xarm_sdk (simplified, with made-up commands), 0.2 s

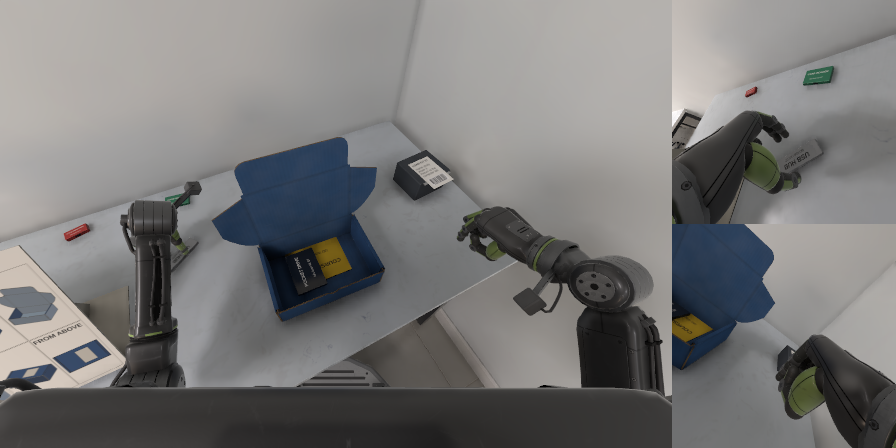R 375 -263 962, 38 19 -91, 81 42 42, 0, tips 21 44 81, 17 48 124, 6 43 74, -10 40 66, -22 39 60. L 423 412 848, 0 0 -100, -44 -90 0, 56, tips 15 -11 124, 24 -82 125, 7 -83 125, -10 -40 66, -22 -39 60. Base. Head 0 55. Camera 92 0 1417, 57 0 -82, 0 -100 0
right.set_servo_cartesian([374.8, -263.0, 962.2, 155.0, 0.1, 117.2])
right.set_gripper_position(0)
right.move_thumb(21.1, 44.1, 80.6)
right.move_index(17.3, 48.0, 124.1)
right.move_middle(6.1, 43.5, 74.5)
right.move_ring(-10.3, 40.3, 66.2)
right.move_little(-22.0, 38.8, 59.9)
left.set_servo_cartesian([423.0, 411.8, 848.3, 179.9, -0.1, -26.1])
left.set_gripper_position(497)
left.move_thumb(15.0, -11.2, 124.5)
left.move_index(23.7, -82.0, 125.2)
left.move_middle(6.5, -82.6, 124.8)
left.move_ring(-9.7, -40.4, 66.2)
left.move_little(-21.5, -39.5, 59.6)
base.move(0.0, 0.0, 0.0)
head.move(0.0, 55.1)

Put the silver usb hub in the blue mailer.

right.set_servo_cartesian([375.1, -263.1, 962.1, 155.1, 0.1, 117.2])
right.move_thumb(21.3, 44.5, 80.9)
right.move_index(17.3, 48.1, 124.1)
right.move_middle(6.0, 43.3, 74.8)
right.move_ring(-10.3, 39.6, 66.5)
right.move_little(-22.3, 38.1, 60.0)
left.set_servo_cartesian([419.6, 412.7, 832.0, 179.9, 0.0, -26.2])
left.move_thumb(15.1, -11.9, 124.5)
left.move_index(23.8, -81.4, 125.3)
left.move_middle(6.5, -81.9, 125.0)
left.move_ring(-10.2, -40.4, 66.0)
left.move_little(-21.2, -39.5, 59.0)
base.move(-0.1, -0.1, 0.0)
